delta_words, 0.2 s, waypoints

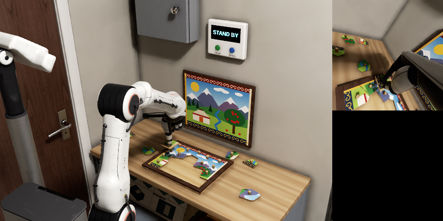R -24 856 1424, 1 100 7, -3 -7 100, 0, tips 21 51 177, 23 79 179, 9 63 92, -15 60 82, -31 58 74. Base. Camera 952, -2 45 90, 100 5 0

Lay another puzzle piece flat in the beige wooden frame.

R right 30 down 3 near 57 tipnear 1 ccw 2t501509498i502492498m500499500r500500500l501500500
